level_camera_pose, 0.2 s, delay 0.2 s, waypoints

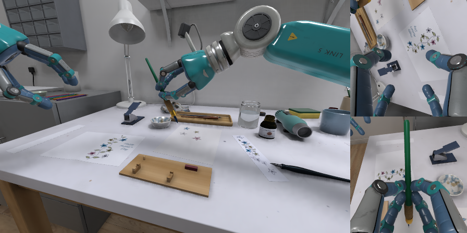R -29 42 355, -82 50 30, 58 65 49, 11, tips 0 -12 122, 11 0 122, 0 12 123, -13 0 123. L -238 34 290, 48 76 44, 10 45 -89, 70, tips 0 42 123, 42 0 123, 0 -42 123, -41 0 123. Base. Head 6 17. Camera 940, 0 29 96, 100 0 0
R493510339418550530558565549011t500500500i500500500m500500500r500500500 L441509322548576544510545411070t500500500i500500500m500500500r500500500 B500500500 E500500

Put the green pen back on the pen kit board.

R493511337419550530558565549000t500513493i480505488m498477486r522504486 L441508322548576543509545411070 B498500501
